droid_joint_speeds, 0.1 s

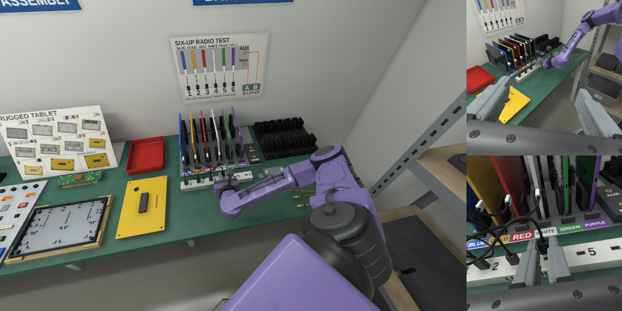R joints 46 64 87 113 -46 95 88, 510 -360 868, 79 -47 -38, -51 -86 0, 16. L joints 149 108 40 127 -14 -76 128, 383 217 1187, 13 -95 -29, -98 -8 -18, 94. Torso joints 819. Base. Head -42 47. Camera 109 -54 1535, 50 -46 -73, -67 -74 0

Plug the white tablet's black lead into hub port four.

[-0.01, -0.02, -0.01, -0.03, 0.00, -0.01, 0.02, 1.00, 0.00, -0.01, 0.00, 0.00, 0.00, 0.01, 0.00, 0.00, 0.000, 0.000, 0.000, 0.00, 0.00, 0.00]
